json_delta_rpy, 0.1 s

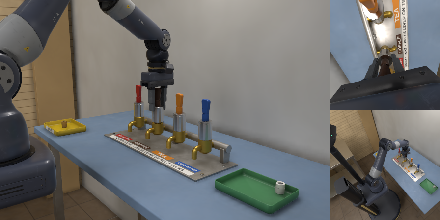R 586 119 131, -1 0 -100, -99 -10 1, 38. Base. Camera -41 -728 360, 60 77 -22, 79 -61 0

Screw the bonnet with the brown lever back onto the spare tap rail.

{"arm": {"rotation": {"roll": 0.0, "pitch": -0.1, "yaw": -12.4}, "grip": 0.26}}
